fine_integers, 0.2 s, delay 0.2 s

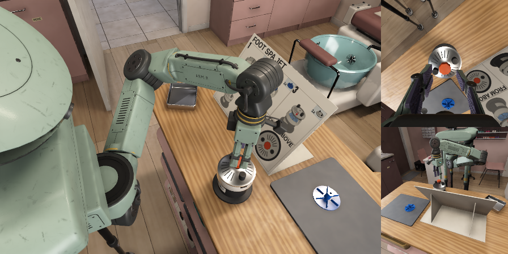R 570 -6 191, 0 0 -100, 59 80 0, 54. Base. Camera 294 -310 752, 25 60 -76, 92 -39 0
56954,-602,19051,9827,29808,-2,5364,0,0,0

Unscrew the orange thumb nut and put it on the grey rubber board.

57089,-674,15732,9807,29811,6,4289,-20,9,1
